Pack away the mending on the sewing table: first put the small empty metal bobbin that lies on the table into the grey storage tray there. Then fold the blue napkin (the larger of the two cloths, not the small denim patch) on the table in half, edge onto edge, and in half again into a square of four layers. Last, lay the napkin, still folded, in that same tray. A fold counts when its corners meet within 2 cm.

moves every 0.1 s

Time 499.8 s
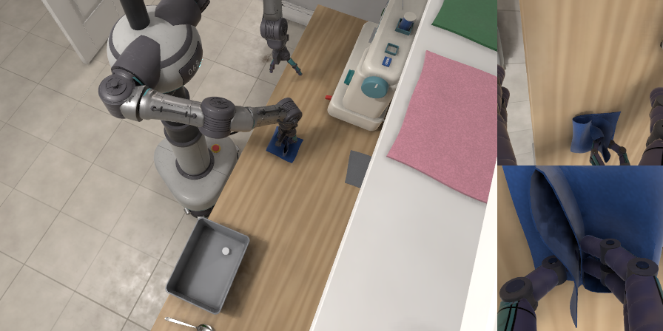C568 R535758375509600495410510542001t500493596i508506597m492506596e483693360 L533735427528595487586469460083t500550596i508450597m492451597e508646458

R505500498499500497500t500499499i500502500m500502500
R507499497498500496500t500495500i500505500m500505501
R508499496498500495500t500497501m500503501
R508499496498500495500t500494500i500506500m500506500
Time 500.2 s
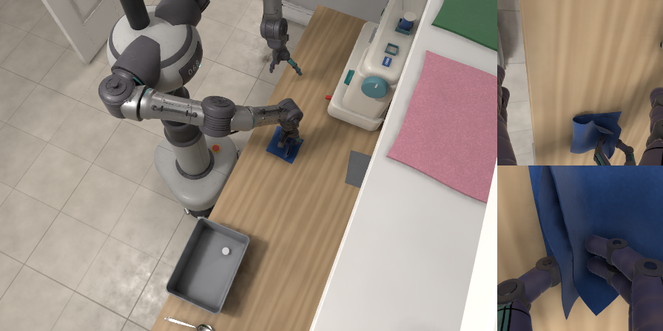C568 R538758374514599493410516542008t500490595i508510596m492510597e483694361 L533735427528595487586469460083t500550596i508450597m492451597e508646458

R507499496498500495500t500498501i500502501m500502500
R506499497498500496500t500495500i500504500m500504500
R504499498t500493500i500507500m500507500
R502500500t500492500i500508500m500508500
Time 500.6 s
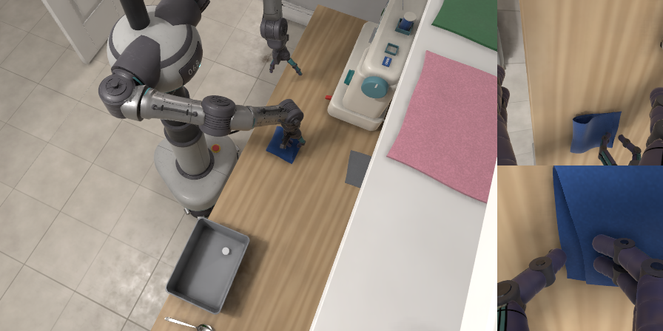C568 R541758372520598491411522541018t500485596i508514597m492514597e483694362 L533735427528595487586469460083t500550596i508450597m492451597e508646458

hold
hold
hold
R497491501t500499500i500502500m500502500
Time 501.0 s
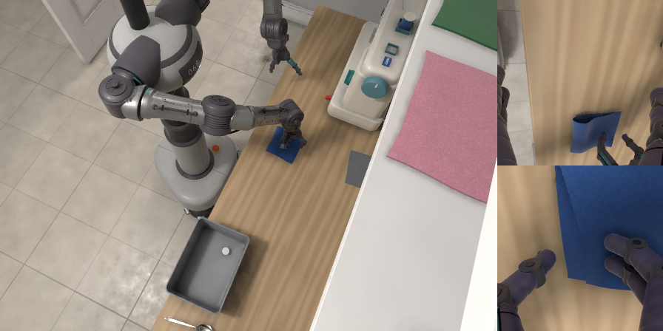C568 R541758373520598491411522541029t500479596i508520597m492520597e483694362 L533735427528595487586469460083t500550596i508450597m492451597e508646458

R494483502500501500500t500498500
R493484501500508501500
R492488501501517502500i500501500e498489495
R494492501502524502500e499496499
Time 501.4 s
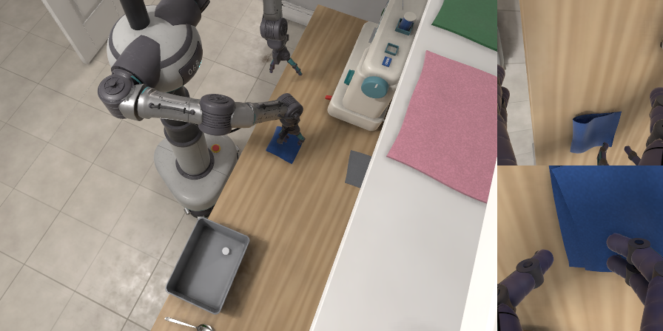C568 R538752373517598489417520552032t500477596i508521597m492521597e483688359 L533735427528595487586469460083t500550596i508450597m492451597e508646458

R495496500503528503500i500501500m500501500
R496498500503530503500
R496498500503530503500
R495499499504530502500
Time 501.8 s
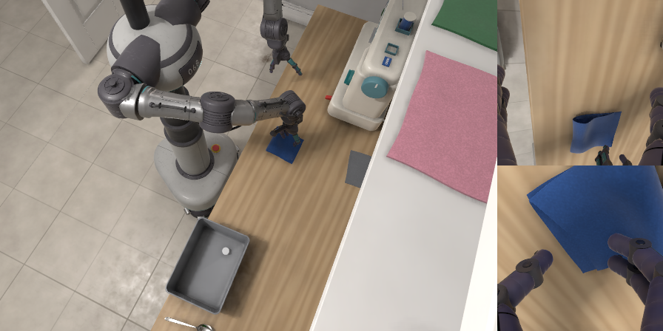C568 R536751373508599488447514583033t500477596i508522597m492522597e484688361 L533735427528595487586469460083t500550596i508450597m492451597e509646458

R494499499504530502500t500499500
R495499499504530501500
R495499500504530501500
R494499499504530501500
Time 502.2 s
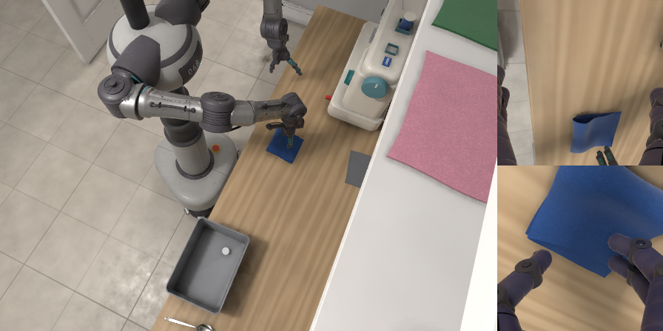C568 R534750373501600492489508599034t500477596i508522597m492522597e484688361 L533735427528595487586469460083t500550596i508450597m492451597e509646458

R494499499504530500500i500501500m500501500
R495499499504528499500e498498489
R495499499503525499500
R496499499503519499500
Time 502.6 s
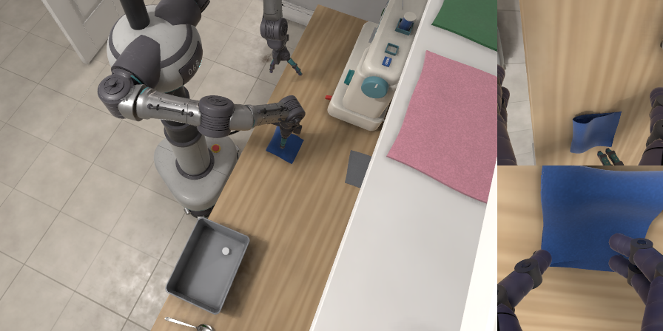C568 R531750373499600498531502595035t500477596i508523597m492523597e483686357 L533735427528595487586469460083t500550596i508450597m492451597e508646458

R498499500502513499500
R499500500501507500500
hold
hold
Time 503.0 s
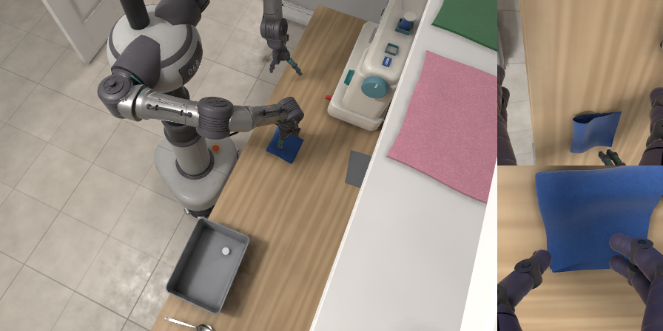C568 R531750372500600500542500591035t500477596i508523597m492523597e483685356 L533735427528595487586469460083t500550596i508450597m492451597e508646458

hold
R501509501
R502518502
R502521502
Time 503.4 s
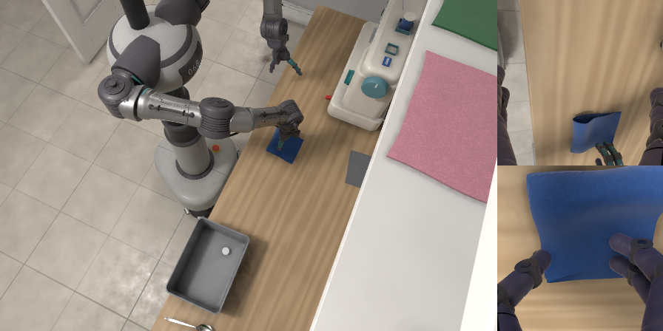C568 R531755373500600500542500591035t500477596i508523597m492523597e483689357 L533735427528595487586469460083t500550596i508450597m492451597e508646458

R502521502
R502519501
R501515501
R500509500
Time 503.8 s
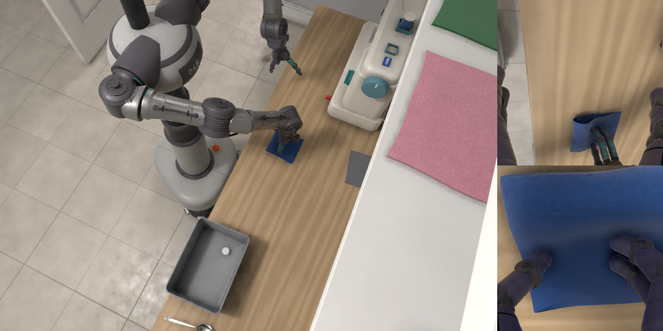C568 R532762373500600500542500591035t500476596i508523597m492523596e483696362 L533735427528595487586469460083t500550596i508450597m492451597e508646458

hold
hold
hold
R499502500500500500500
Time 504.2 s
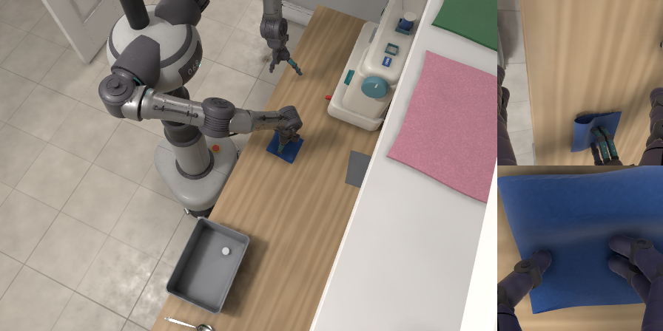C568 R532763373500600500542500591035t500476596i508523596m492523596e483697362 L533735427528595487586469460083t500550596i508450597m492451597e508646458

hold
Rt500499500i500501501m500501501
R499503500500499500500
R499503501500497500500i500502501m500502501
